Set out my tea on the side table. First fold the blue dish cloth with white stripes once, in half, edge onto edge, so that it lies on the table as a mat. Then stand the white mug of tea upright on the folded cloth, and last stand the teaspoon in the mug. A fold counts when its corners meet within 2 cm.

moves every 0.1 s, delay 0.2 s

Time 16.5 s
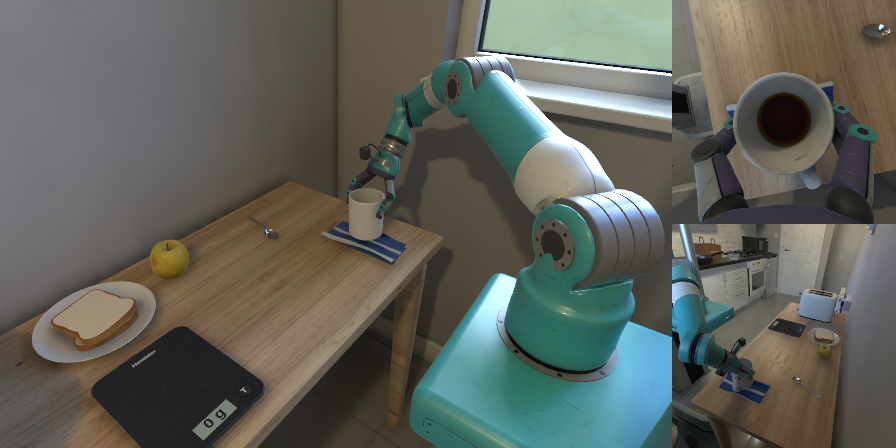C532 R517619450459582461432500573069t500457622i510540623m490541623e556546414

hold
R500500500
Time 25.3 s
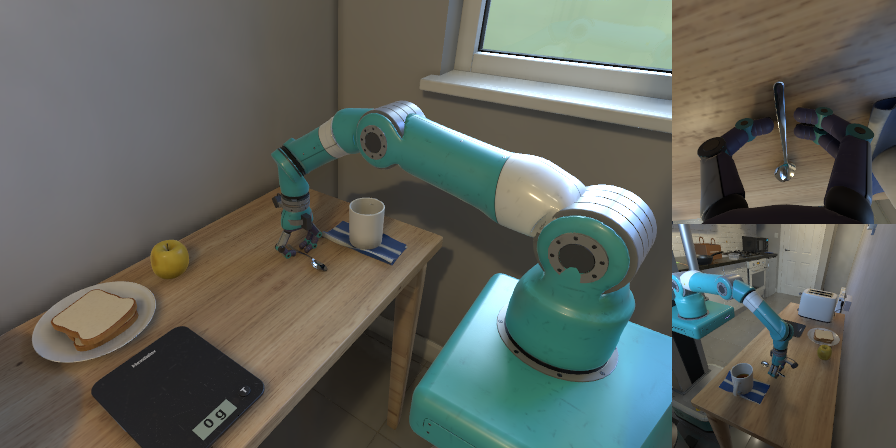C532 R479644439500600500576500565018t500483608i510516609m490516609e521559398

Ri500495500m500495500
Rt500505500i500495500m500495500
Rt500503500i500495500m500495500
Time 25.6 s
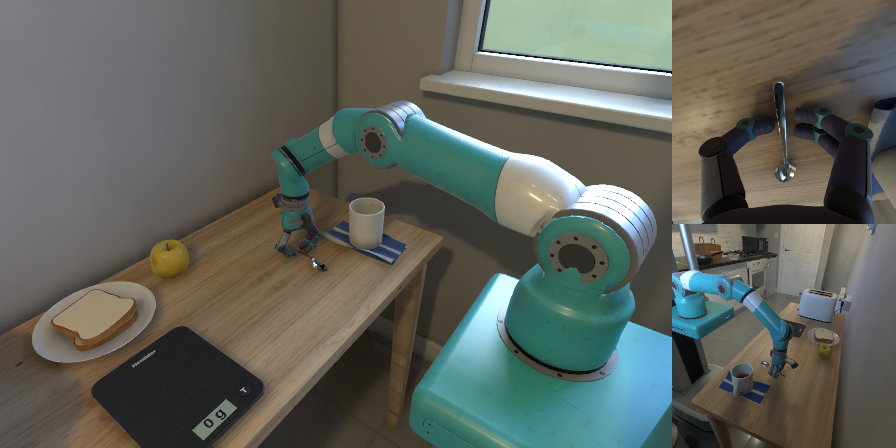C532 R479644440500600500576500565014t500485608i510514609m490514609e521559398

Rt500503500i500495500m500495500
Rt500503500i500495500m500495500
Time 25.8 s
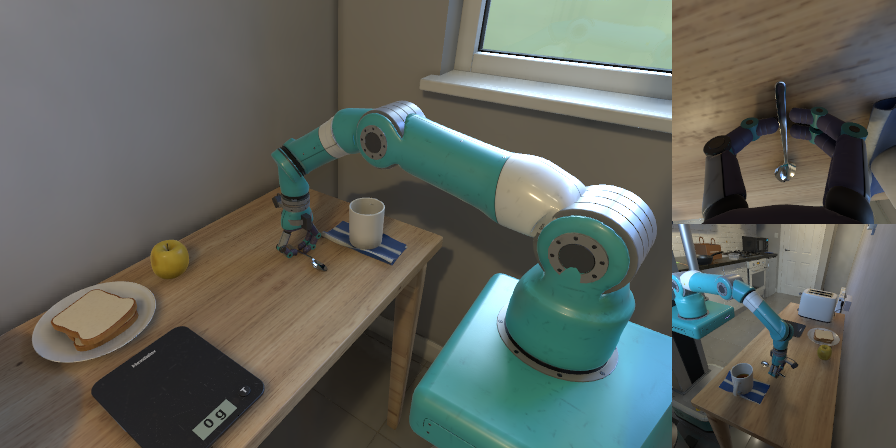C532 R479644439500600500576500565010t500488608i510512609m490512609e521559398

Rt500499500i500495500m500497500
Rt500502498i500497498m500497498
